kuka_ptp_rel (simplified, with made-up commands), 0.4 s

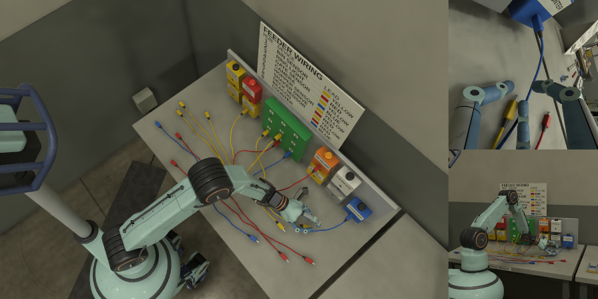R joints 26 46 104 67 -45 37, 464 -429 36, 19 -85 -50, -79 -43 43, 31, tips 0 -24 146, 20 12 146, -20 12 146. Torso joints 280. Base. Camera 96 -373 1343, 28 28 -92, 63 -78 -5

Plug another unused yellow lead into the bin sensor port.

PTP_REL {A1 -1.38, A2 -0.01, A3 3.15, A4 -1.28, A5 -1.86, A6 3.61}
GRIP(32.2)
SET_middle({middle_x -1.1, middle_y 0.9, middle_z -0.2})
